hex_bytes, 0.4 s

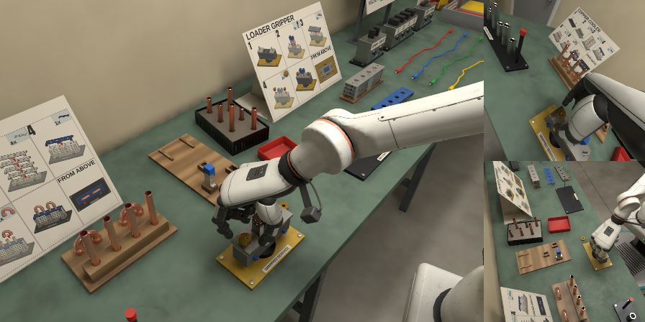R 14 618 476, 0 100 0, -97 0 26, 32, tips 21 30 177, 22 103 178, 9 62 103, -14 58 90, -31 57 81. Base. Camera 724, 1 66 75, 100 -1 0

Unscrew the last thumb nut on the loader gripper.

8117C07F980A805A1FC4B8008008008008008008007F781180280282C801802825800800800
